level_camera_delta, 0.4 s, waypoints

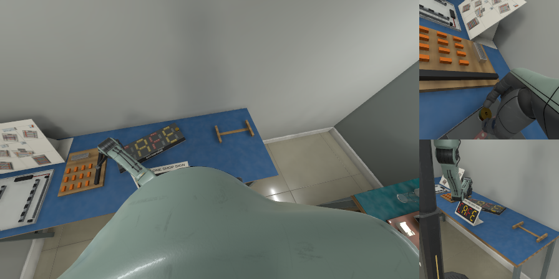R -586 807 352, -1 100 0, -86 -1 51, 9, tips 12 37 148, 26 76 150, 8 54 83, -13 51 75. Base. Camera 863, 0 86 51, 100 0 0

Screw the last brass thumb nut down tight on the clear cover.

R500499500500500500503t509496500i494503500m500500500r500500499 B500500500
